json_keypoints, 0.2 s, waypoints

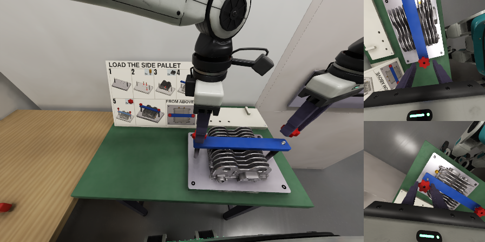R 362 -352 186, 1 0 -100, -29 96 -1, 40. L 375 -75 188, 0 0 -100, -98 21 0, 57. Base. Head -4 46. Camera 150 -6 461, 70 -5 -72, -7 -100 0
{"right": {"points": [360.7, -351.5, 305.6, 370.7, -380.8, 185.7, 353.1, -322.9, 185.4]}, "left": {"points": [375.4, -75.1, 307.8, 337.7, -67.2, 187.9, 412.7, -83.4, 187.8]}, "base": [0.0, 0.0, 0.000], "head": [-0.071, 0.800]}

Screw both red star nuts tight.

{"right": {"points": [344.2, -345.4, 301.6, 353.6, -369.1, 181.6, 335.2, -322.1, 181.5]}, "left": {"points": [375.2, -76.0, 290.8, 337.6, -68.2, 170.8, 412.6, -84.4, 170.8]}, "base": [0.1, -0.1, 0.000]}
